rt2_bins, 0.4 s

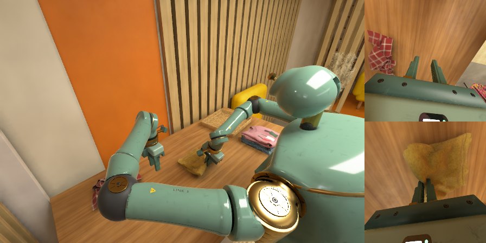R 484 -16 820, 30 1 -95, 95 0 30, 8. L 529 268 971, 0 0 -100, -100 0 0, 32. Base. Camera 37 504 1477, 67 -55 -50, -66 -75 -6

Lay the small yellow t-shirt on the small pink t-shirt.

0 148 127 174 128 145 128 238 128 128 128 128 128 128 182 128 128 128
